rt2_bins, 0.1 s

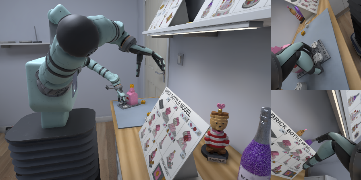R 413 -264 383, 16 -27 -95, 93 -27 24, 81, tips 13 -10 103, 18 89 104, 3 89 105. L 370 349 20, 0 0 -100, -51 86 0, 15, tips 14 -19 90, 14 -58 91, 5 -37 54. Base. Camera 228 -883 504, 19 94 -29, 98 -20 -2

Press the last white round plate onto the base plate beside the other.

0 128 128 128 128 128 128 0 128 128 128 128 128 128 128 128 128 128 128 128 128 128 127 219 128 127 128 128 128 128 128 128 128 128 128 128
